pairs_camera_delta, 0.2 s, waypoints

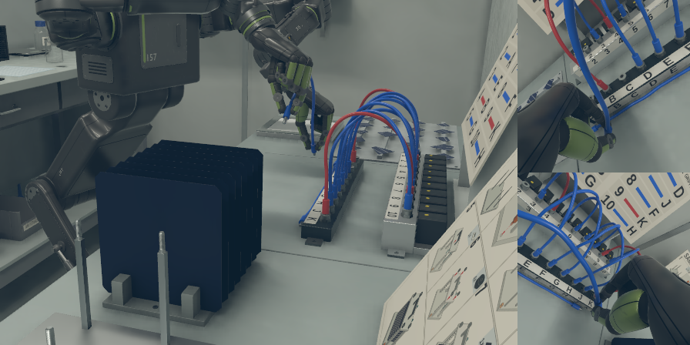R 53 -118 1023, -5 99 11, 93 9 -35, 0, tips 15 36 124, 16 57 126, 7 45 63, -10 43 56, -22 42 51. L 122 -63 1277, -2 96 29, -96 -10 26, 0, tips 16 -37 124, 17 -57 125, 7 -45 63, -10 -42 56, -22 -41 51. Base. Camera 391, 2 -95 -31

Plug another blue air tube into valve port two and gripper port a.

R: position x=+5 y=-5 z=+23 rotation rx=+8.3 ry=+2.6 rz=-2.8 thumb thumb_x=+2 thumb_y=+11 thumb_z=-4 index index_x=+3 index_y=-13 index_z=-5 middle middle_x=+0 middle_y=-1 middle_z=+1 ring ring_x=+0 ring_y=+0 ring_z=+0 little little_x=+1 little_y=-1 little_z=+1 | L: position x=+6 y=-21 z=+3 rotation rx=-6.3 ry=-0.7 rz=+1.8 grip=+1 thumb thumb_x=+2 thumb_y=-16 thumb_z=-5 index index_x=+2 index_y=+15 index_z=-6 middle middle_x=+0 middle_y=+0 middle_z=+0 ring ring_x=-1 ring_y=+0 ring_z=+0 little little_x=+0 little_y=+0 little_z=+0 | base forward=+0 left=+0 turn_left=+0.0
